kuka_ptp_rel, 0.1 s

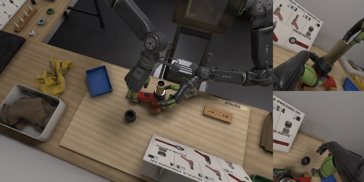R joints 120 29 -114 96 -102 76 -93, 564 -143 269, 1 0 -100, 94 -35 1, 56, tips 15 12 124, 24 83 125, 6 83 125, -10 40 66, -21 39 59. L joints 41 29 -69 112 -7 -44 136, 490 -69 130, 25 -90 -34, -96 -27 0, 52, tips 16 -16 124, 24 -82 126, 6 -84 125, -10 -43 56, -22 -42 51. Torso joints 407. Camera 857 -14 962, -38 -19 -91, -36 93 -4

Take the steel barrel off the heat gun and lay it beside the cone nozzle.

R: PTP_REL {A1 1.15, A2 -1.05, A3 1.05, A4 1.57, A5 1.17, A6 1.72, A7 1.94}
R: GRIP(58.0)
L: GRIP(37.6)
